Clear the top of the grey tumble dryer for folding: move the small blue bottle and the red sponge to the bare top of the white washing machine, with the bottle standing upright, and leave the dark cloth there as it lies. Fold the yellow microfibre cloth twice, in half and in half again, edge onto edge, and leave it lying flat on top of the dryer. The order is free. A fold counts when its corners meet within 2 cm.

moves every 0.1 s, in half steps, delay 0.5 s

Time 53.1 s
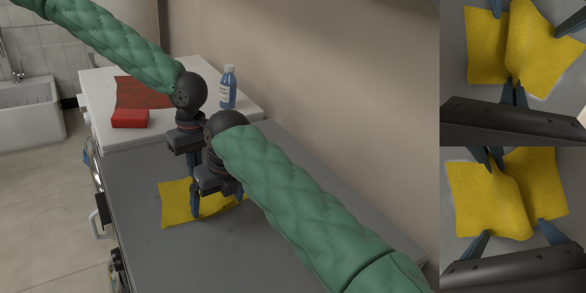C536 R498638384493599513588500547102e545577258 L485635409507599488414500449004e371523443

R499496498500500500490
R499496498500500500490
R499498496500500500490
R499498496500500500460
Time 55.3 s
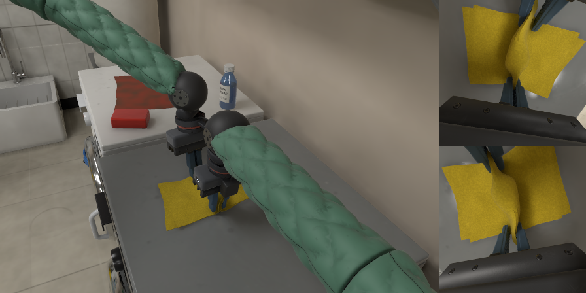C536 R498638384493599512588500547018e545576258 L485635409507599488414500449004e371523443

R498508501
hold
R499502498500500500514
R499502496 L499498498
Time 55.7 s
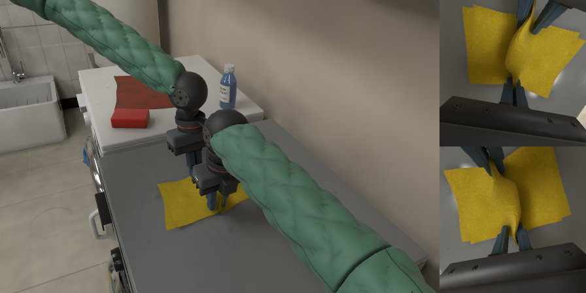C536 R497638386493599512588500547018e544577260 L485635409507599488414500449004e371523443

hold
hold
R499502498502500499514
R499502496
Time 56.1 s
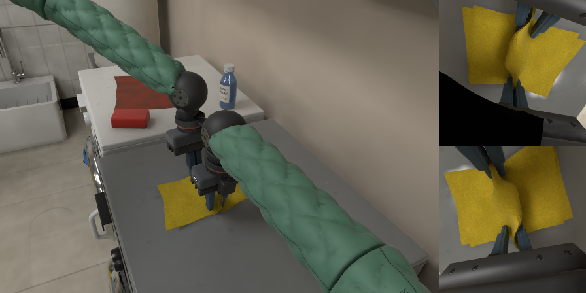C536 R497639386493599512588500547018e543577261 L485635409507599488414500449004e371522443

R499502496500500500500
hold
R497502497500500500514
hold
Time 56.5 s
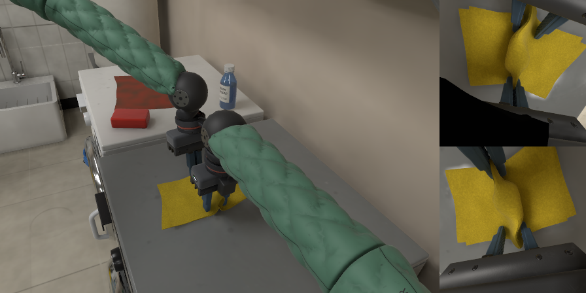C536 R497639386493599513588500547046e543577261 L485636409507599488414500449004e371523443

hold
hold
hold
hold
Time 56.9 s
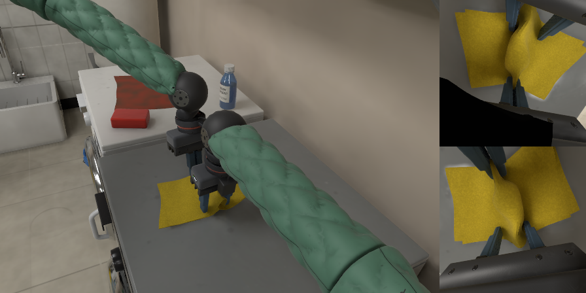C536 R496639386493599512588500547060e543577261 L485636409507599488414500449004e371523443

R499496498
hold
hold
R499498496
hold
R499498496500500500516
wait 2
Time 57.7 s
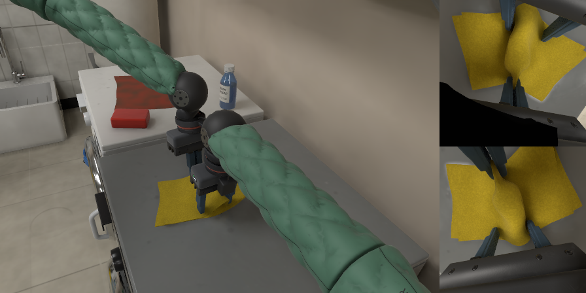C536 R496639386493599512588500547060e543577261 L485636409507599488414500449004e371523443

hold
R499498498500500500516
hold
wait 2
R499498498500500500515
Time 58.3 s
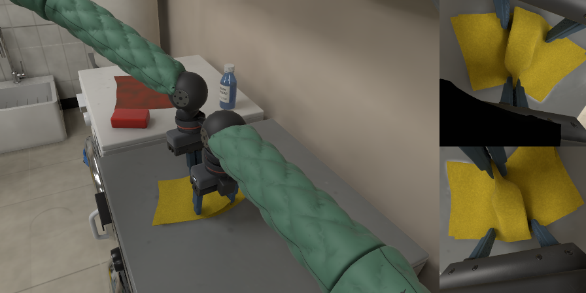C536 R496639386493599512588500547076e543577261 L485636409507599488414500449004e371523443

hold
hold
hold
hold
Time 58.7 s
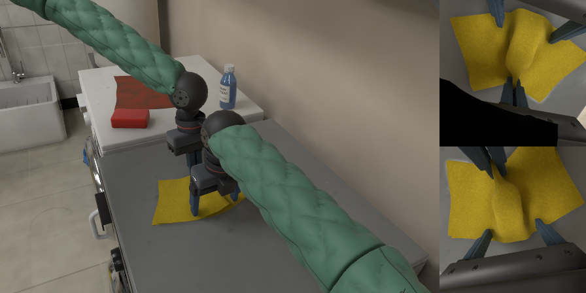C536 R496639386493599512588500547092e543577261 L485636409507599488414500449004e371523443

hold
R499490496502498499494
R497482499 L497496499
R494476506500498500500 L493496504
R488476515500496500500 L488496515500502500500
R484480522 L482496527
R482484529 L477496537
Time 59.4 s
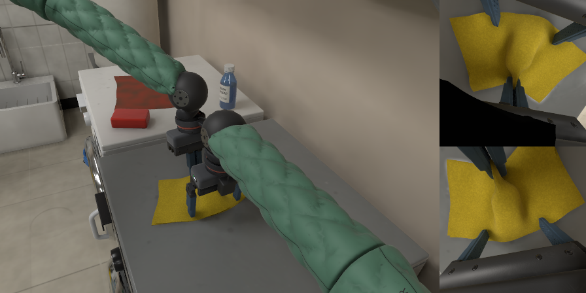C536 R496638386493599512588500547107e543577261 L485636409507599488414500449004e371523443

R478490535 L474496541
R477494539 L474496541502502499500
R479496537 L476496540
R481496532e474498543 L477496537
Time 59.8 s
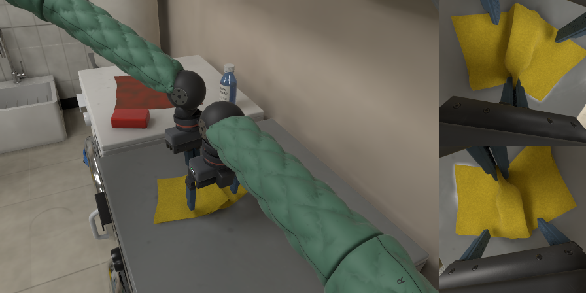C536 R495634390493599512587500549101e542575264 L482635412507599488414500450004e367524444

R484496527e476498540 L481496530
R488494521 L484496520500502500500
L491496510
R498496501
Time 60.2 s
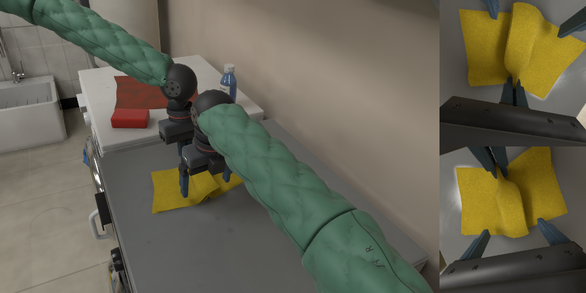C536 R490633398493599512587500549101e537575272 L477635422507599488413501451004e358529444

hold
hold
R497504503500502500491
R492512509500504500500
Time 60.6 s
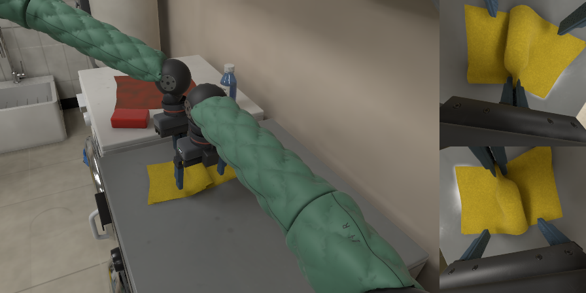C536 R487633403493599512587500549101e535574277 L474635427508599488413501451004e353532444

R491514511500506500500
R492512509500506500477
R492506503
R493500498500502500475
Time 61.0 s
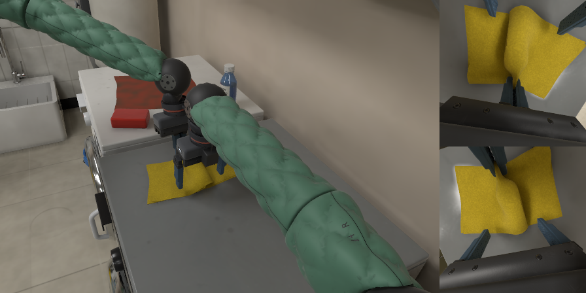C536 R487634403493599512587500549093e534574277 L474635427507599488413500451004e353532444

R494496496
R494496494
hold
R499498496
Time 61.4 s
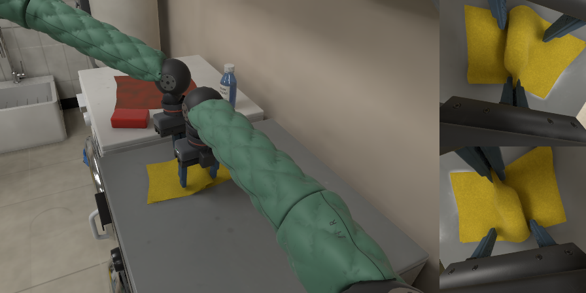C536 R486637406494599512589500546069e532576280 L474635427507599488413500451004e354531444

R499504498
R499508498
hold
hold
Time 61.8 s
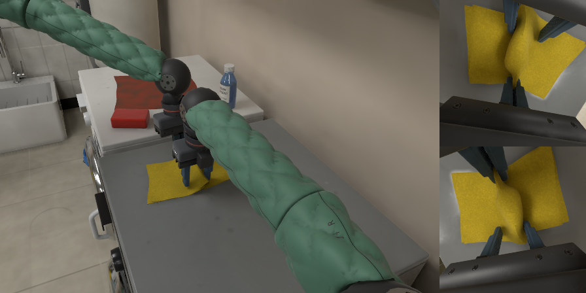C536 R485637405494599512589500545046e532576280 L474635427507599488413501451004e354531444

hold
R497498497502500499504
R496498495
hold
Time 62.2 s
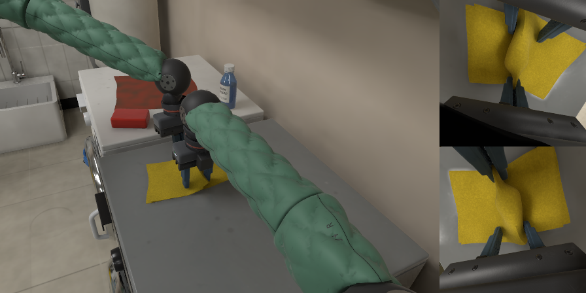C536 R485639405494599512589500545046e532577280 L474635427507599488413500451004e353531444

hold
R497500499
R497502499
R499502496
R499502496500500500490
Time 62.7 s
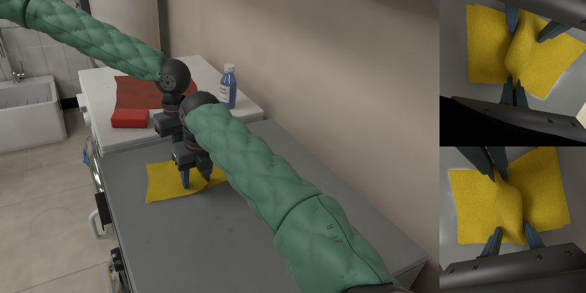C536 R485639405494599513589500545050e533577279 L474635427507599488413500451004e354531444

R499502496500500500490
R499502498500500500490
R499502498500500500497
hold
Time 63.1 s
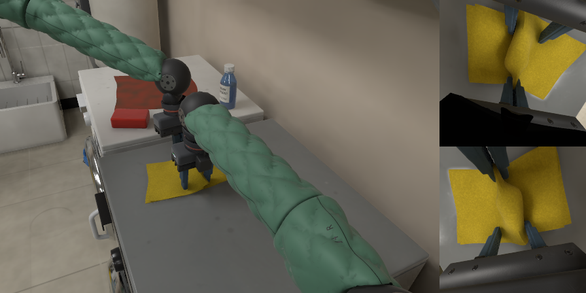C536 R485639405494599513589500545050e532578279 L474635427507599488413501451004e354531444

hold
R499502498500500500490
R499502496500500500490
R499502496500498500496
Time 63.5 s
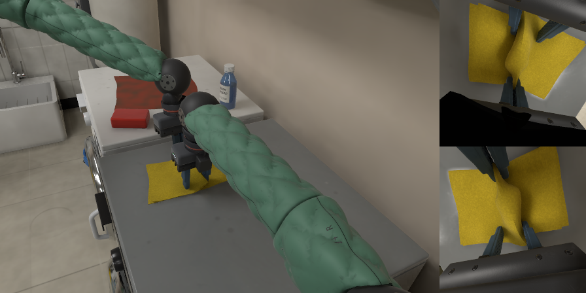C536 R485639405494599513589500545040e532578279 L474635427507599488413501451004e354531444

hold
R499502498500500500500
R499502498500500500490
R499502496500500500490
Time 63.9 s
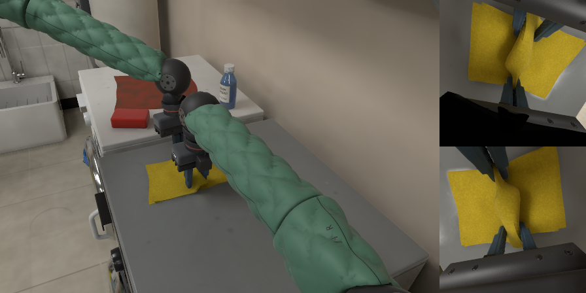C536 R485639405494599513589500545028e532578279 L474635427507599488413500451004e354531444

R499502496500500500492
R499502498500500500492
hold
hold
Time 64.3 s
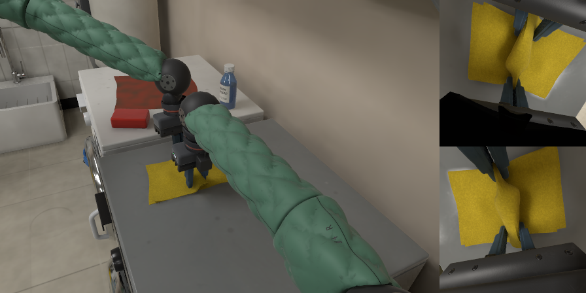C536 R485639405494599512589500546016e532578280 L474635427507599488413501451004e354531444

hold
hold
hold
hold
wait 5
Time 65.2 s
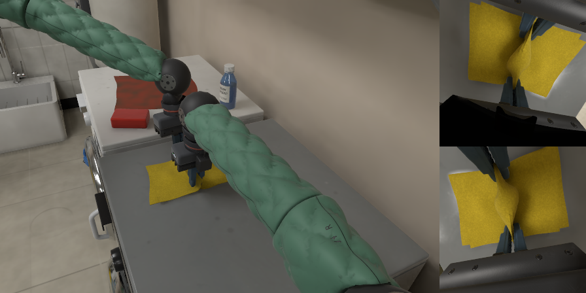C536 R485639405494599512589500546007e532578280 L474635427507599488413500451004e354531444

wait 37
R499496498
hold
R499498496500500500495
hold
hold
hold
R499498498500500500526
R499500498
R499502496
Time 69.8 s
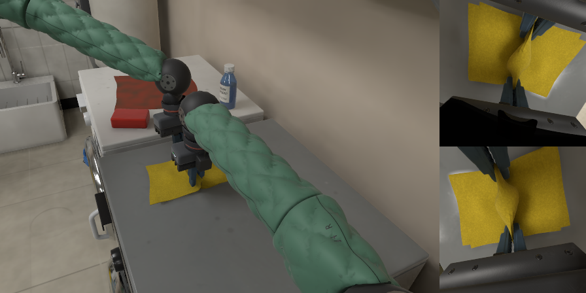C536 R485639405494599512589500546004e532578280 L474635427507599488413500451004e354531444

R499502496
R499502498502500499527
hold
hold
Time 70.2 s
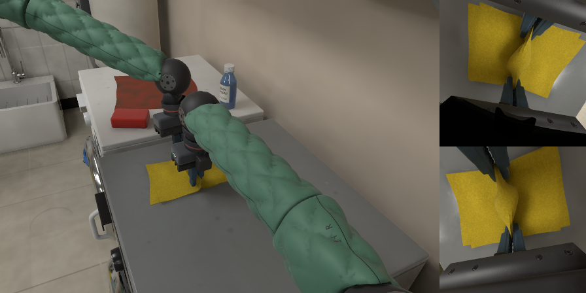C536 R485639405494599512589500546023e532578280 L474635427507599488413501451004e354531444

hold
R499504496500500500527
hold
hold
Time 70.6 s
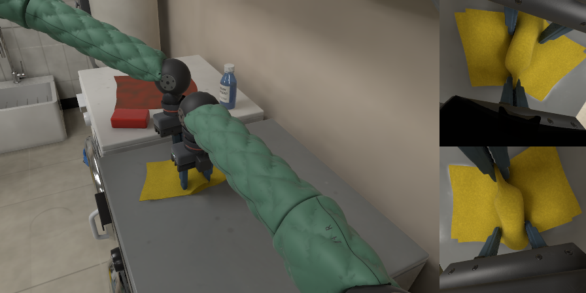C536 R485639405494599513589500546057e532578279 L474635427507599488413500451004e354531444

hold
R499504498500500500527
hold
R499504496
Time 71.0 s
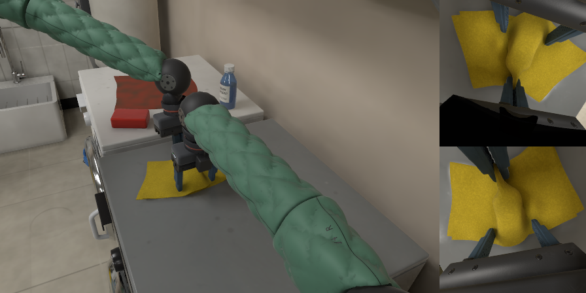C536 R485639405494599513589500546083e532578279 L474635427507599488413500451004e354531444

hold
hold
hold
hold
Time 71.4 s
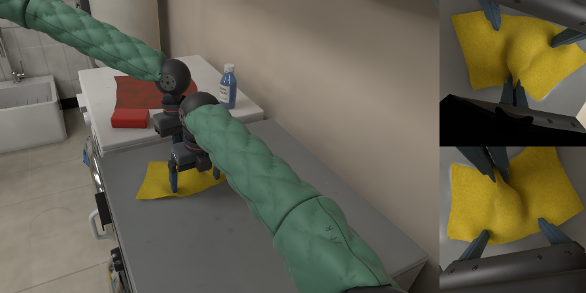C536 R485639405493599513589500545109e532578280 L474635427507599488413500451004e354531444

R499492496
R499482496500502500490
R501482497500502500490
R501488497500500500462
R501492497
R501496497
R501500497
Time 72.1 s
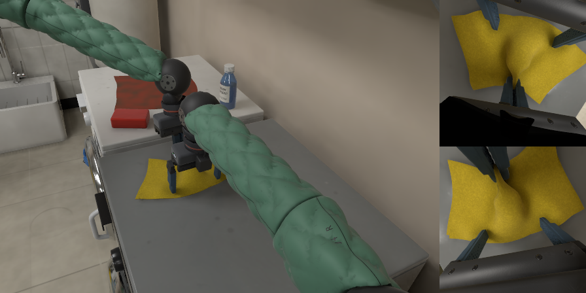C536 R485638405494599513589500545110e532577279 L474635427507599488413500451004e354531444

R501502496
R499504496
R499506498
hold
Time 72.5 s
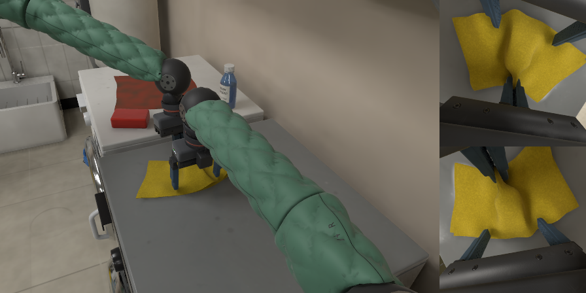C536 R485636405494599513589500545084e533577279 L474635427507599488413501451004e353531444

hold
hold
R499500496
R499504496 L497496499
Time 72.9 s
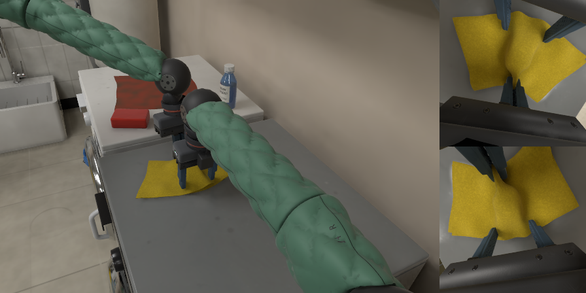C536 R485638405493599513589500545067e533578279 L474635427507599488413500451004e354531444

R497504499 L495496504
R497500503 L494496508
R494500508 L491496511
R491500511500500500490 L490496514
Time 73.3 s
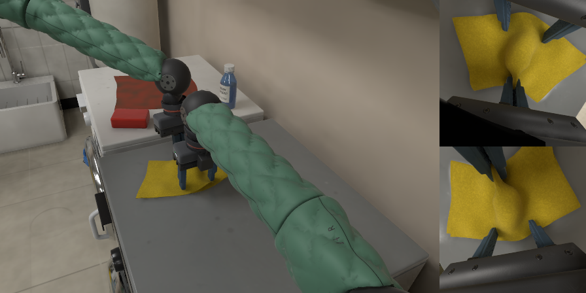C536 R485638405494599513589500545067e533578279 L474635427507599488413501451004e354531444

R490500514 L489496517
R489500517500500500490 L491496516
R489500517500500500490 L491496516
R491500516500500500490 L489496517
